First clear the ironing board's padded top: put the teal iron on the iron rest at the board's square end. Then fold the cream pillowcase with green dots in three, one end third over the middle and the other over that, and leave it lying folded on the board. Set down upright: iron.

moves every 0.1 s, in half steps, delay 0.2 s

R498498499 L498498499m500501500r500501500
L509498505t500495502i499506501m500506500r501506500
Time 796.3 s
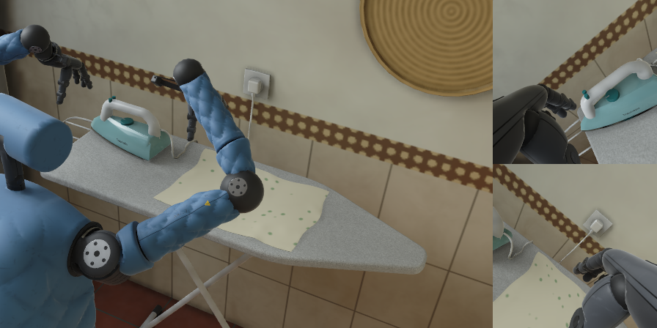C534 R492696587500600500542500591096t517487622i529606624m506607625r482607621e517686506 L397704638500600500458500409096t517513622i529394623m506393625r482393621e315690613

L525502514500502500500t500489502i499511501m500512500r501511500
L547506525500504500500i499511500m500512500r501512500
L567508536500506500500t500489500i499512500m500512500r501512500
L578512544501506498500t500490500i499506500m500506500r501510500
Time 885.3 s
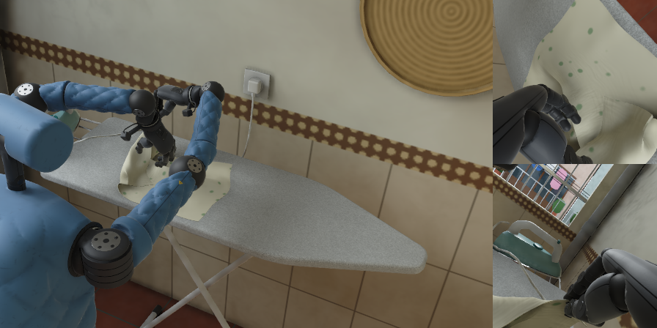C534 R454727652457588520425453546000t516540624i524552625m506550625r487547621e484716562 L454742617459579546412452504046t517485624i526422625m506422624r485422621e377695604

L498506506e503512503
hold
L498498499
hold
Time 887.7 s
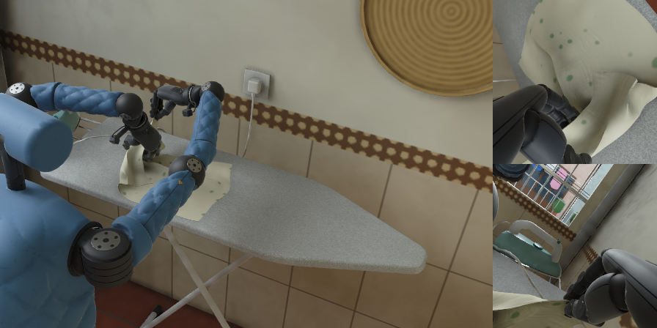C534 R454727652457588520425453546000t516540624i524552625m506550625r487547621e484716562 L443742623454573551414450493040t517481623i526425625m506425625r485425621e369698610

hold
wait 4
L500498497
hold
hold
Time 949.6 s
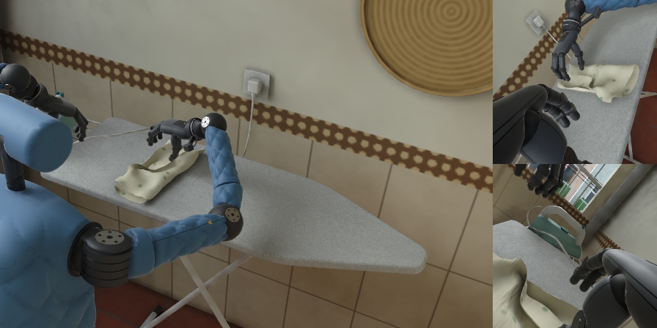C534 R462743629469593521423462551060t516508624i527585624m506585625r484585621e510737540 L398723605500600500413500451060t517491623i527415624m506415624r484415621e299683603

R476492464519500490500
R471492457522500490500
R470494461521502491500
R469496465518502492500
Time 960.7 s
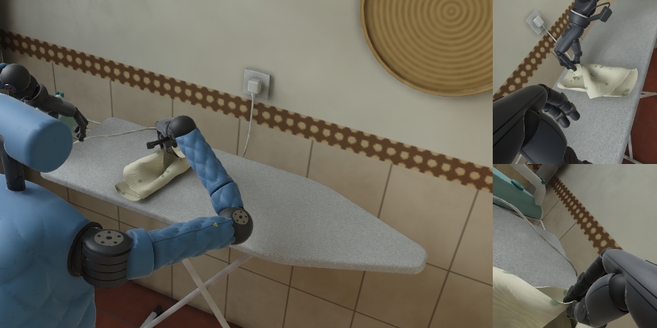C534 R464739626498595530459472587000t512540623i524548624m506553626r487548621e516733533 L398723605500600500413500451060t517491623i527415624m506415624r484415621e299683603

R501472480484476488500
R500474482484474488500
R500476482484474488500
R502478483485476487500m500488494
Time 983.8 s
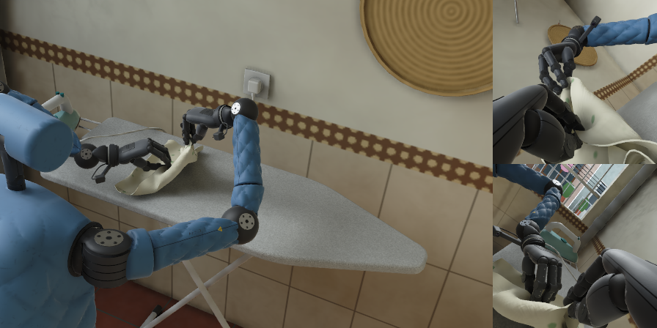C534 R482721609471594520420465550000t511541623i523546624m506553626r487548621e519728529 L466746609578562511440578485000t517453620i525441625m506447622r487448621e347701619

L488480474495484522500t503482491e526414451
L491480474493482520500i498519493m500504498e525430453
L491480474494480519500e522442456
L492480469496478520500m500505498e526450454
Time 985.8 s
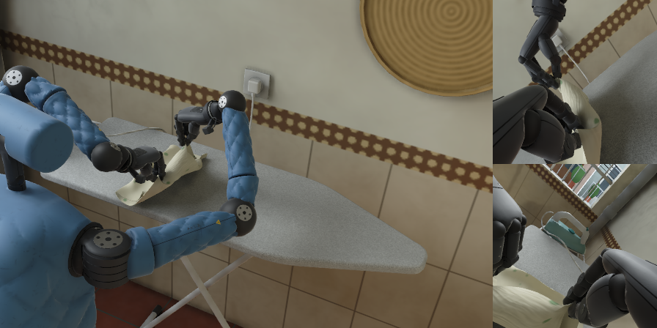C534 R479723610484597515417478552000t511541623i523546624m506553626r487548621e517725532 L462736582516595527453532418000t517453621i525441626m506448623r487450621e379676589

L497496497
hold
hold
hold
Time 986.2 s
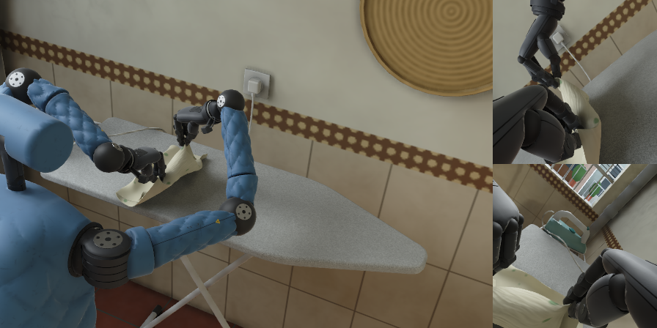C534 R479723611484598515417478552000t511541623i523546624m506553626r487548621e517725532 L463736581515595527454531417000t517453621i525441626m506448623r487450621e380676589

hold
L497496500
hold
hold
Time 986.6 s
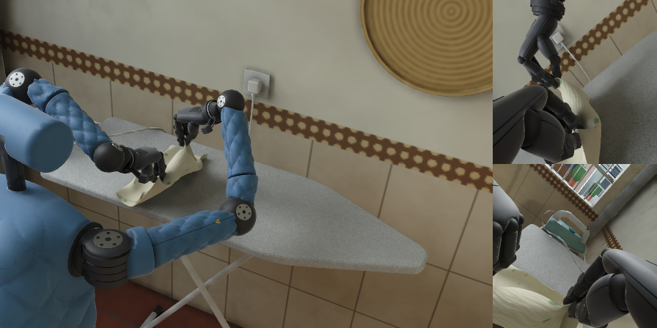C534 R479723611484598515417478552000t511541623i523546624m506553626r487548621e517725532 L463736581515595527454531417000t517453621i525441626m506448623r487450621e380676589

L496498499
hold
R505498497502500501500 L503496497500504500500e503512508
R522498490503500508500 L515492492500510500500e508524515
R534498485504500511500 L525490490500514500500e513534519
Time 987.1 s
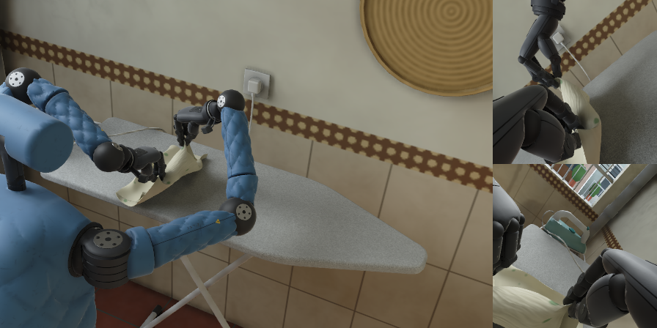C534 R479723611484598515417478552000t511541623i523546624m506553626r487548621e517725532 L463736582515595527454531417000t517453621i525441626m506448623r487450621e380676589

R538500483505498512500 L528492489500514500500e514538520
R536500486506498511500 L525494490500514500500e514536517
R533500486505500510500 L523496488501516498500e508520509
R530502486503500508500 L522498490501516498500
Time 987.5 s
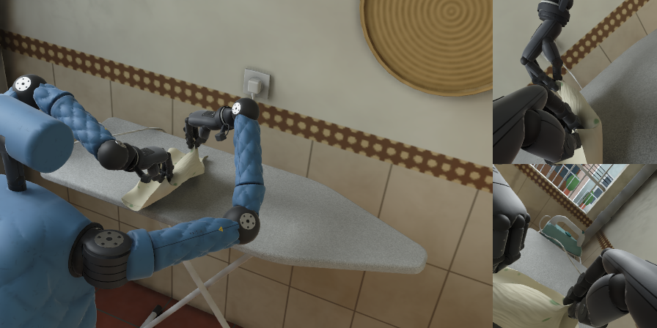C534 R486724608476595519419470550000t511541623i523546624m506553626r487548621e519728528 L469735580517595525446531422000t517453621i525441626m506448623r487450621e382682592

R530506486502500507500 L521500491500516500500
R529508488502498507500 L521502491500516500500
R529512488503498508500 L521506491498516499500
R527516487502500507500 L519512490498516499500
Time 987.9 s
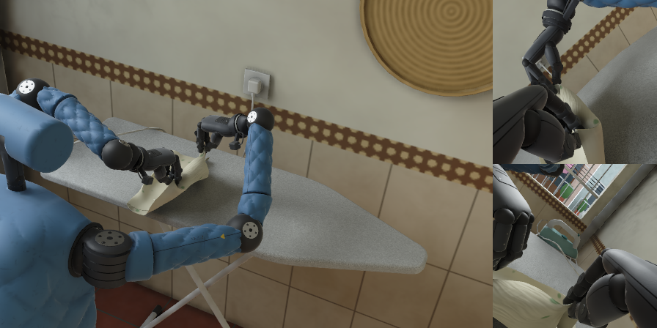C534 R493725605470593521421463549000t511540623i523546624m506553626r487548621e521730524 L474735578520595523437531429000t517453621i525441626m506448623r487450621e384685593

R526520488503500505500 L519514490500516500500
R523522488503500505500 L518516492500516500500e511538515
R523524488502500504500 L516518493501516498500e507546522
R516518493 L512516495500514497500
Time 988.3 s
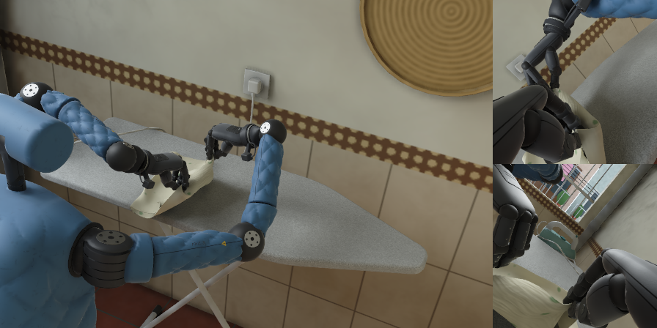C534 R500729603465591523423458548000t511540623i523546624m506553626r487548621e522734520 L479738576523595521429531437000t517453621i525441626m506448623r487450621e385688594

R505506497 L504506495
R498498499500500500500
L497498497500500500500
hold
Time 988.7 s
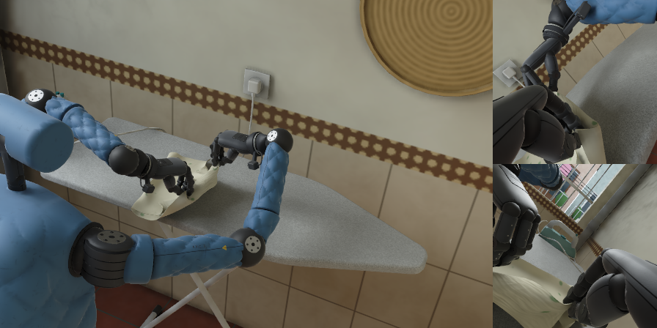C534 R503733602464590524424456548000t511540623i523546624m506553626r487548621e523736518 L482741575525595519424531443000t517453621i525441626m506448623r487450621e386694597

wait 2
R497496497
hold
R497496503 L495496506500502500500
R497498513500502500500 L492496519500506500500
R495498522500504500500 L488496529500508500500
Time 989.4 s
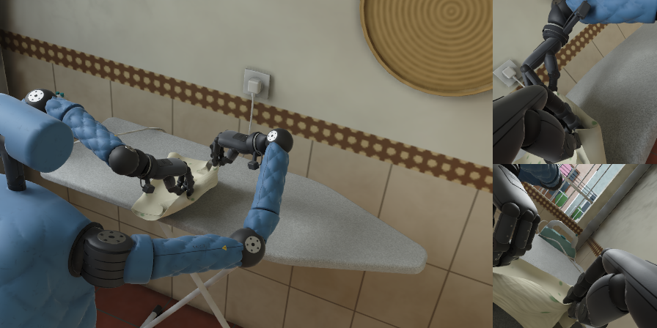C534 R503733602463590524424456548000t511540623i523546624m506553626r487548621e523736518 L482741575525595519424531443000t517453621i525441626m506448623r487450621e386694597

R495498525498506499500 L488496532500508500500
R497496521 L488498532500510500500
R497496521501504498500 L490498531500510500500
R496498523501506498500e496490517 L490498531500510500500
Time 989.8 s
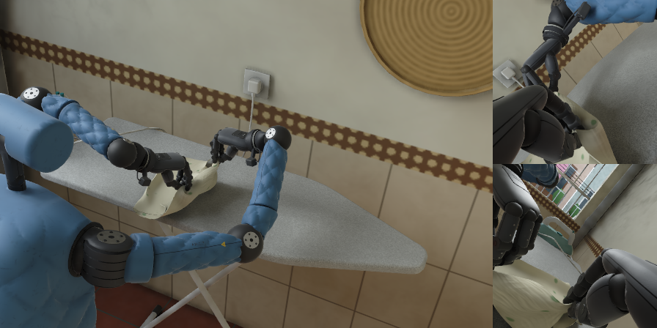C534 R503733606464590524425457550000t511540623i523546624m506553626r487548621e522736521 L480741581526595517421531447000t516453621i525442626m506448623r487450621e382695601

R497498521500506500500 L490496531500510500500
R499496520500506500500 L488496532500508500500e473504519
R496498523498506499500 L488496532500508500500
R496496517 L490496523500508500500
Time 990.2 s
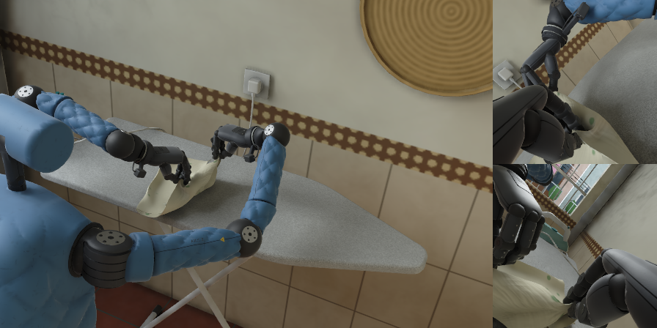C534 R503733612466590526427457553000t511540623i523546624m506553626r487548621e521734524 L479741588527595515417531453000t516453621i525442626m506448623r487450621e376697606

L494498510
hold
hold
hold
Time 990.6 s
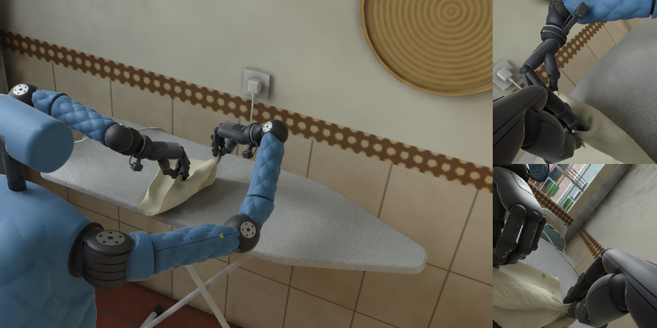C534 R503733615467591526428458555000t511540623i523546624m506553626r487548621e520733527 L477741593527595514415531457000t516453621i525442626m506448623r487450621e372698609

L499496502
L502496501t503488495i499515494m500502499r500498500
Lt501502500i500506497m500496500r499493500
L500496500t501510503i500501499m500495501r499492500
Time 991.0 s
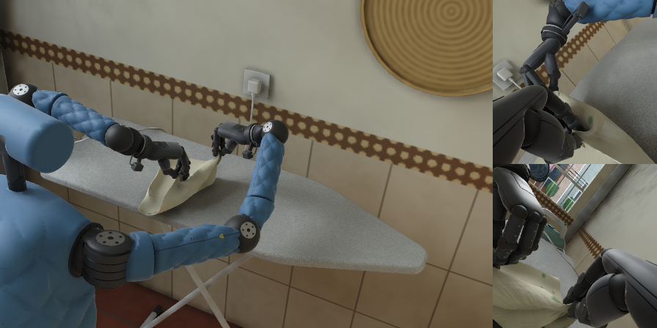C534 R503733615467591526428458555000t511540623i523546624m506553626r487548621e520733526 L478741593527595514415531456000t516453621i525442626m506448623r487450621e372698609

L499496502t501518503i500495499m500490501r499491500
L499498502t501513503i500498500m500496501r500496500
Lt500511501i501493500m500493501r499493500
L497498500i501494500m500494500r499492500
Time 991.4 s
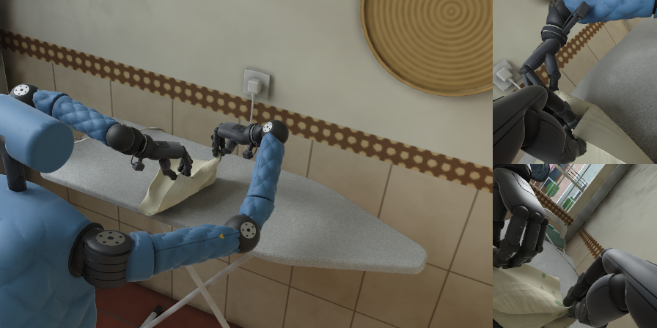C534 R503733615467591526428458555000t511540623i523546624m506553626r487548621e520733526 L478741593527595514415530457009t517466623i525439624m506440624r486441621e372698609

Lm500494500
hold
hold
L496496499t500502500i500499500m500499500r500499500
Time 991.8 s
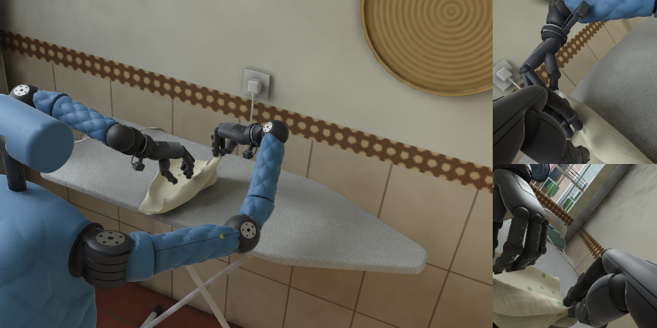C534 R503733615467591526428458555000t511540623i523546624m506553626r487548621e520733527 L478741593527595514415531457023t517473624i525433625m506433625r486433621e372698609

L490490497i500498500m500498500r500498500
L484484494
L478480495t500502500i500498500m500498500r500498500
L474480499
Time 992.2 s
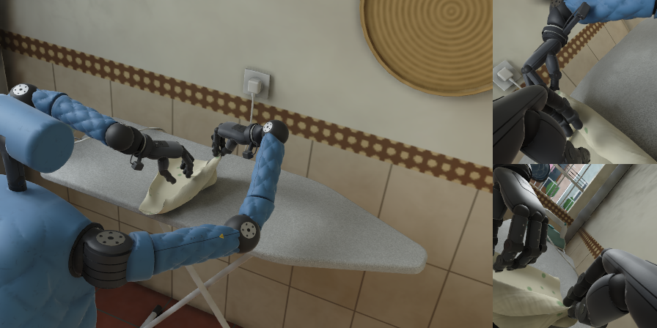C534 R503733615467591526428458555000t511540623i523546624m506553626r487548621e520733527 L477740593527595514415531457026t517475624i525432625m506432625r485431621e372698609

L473484503500500503500
L474488506500498506500r500501500
L474490512498496511500r500501500
L474490515498496517500t500499500i500502500m500502500r500502500
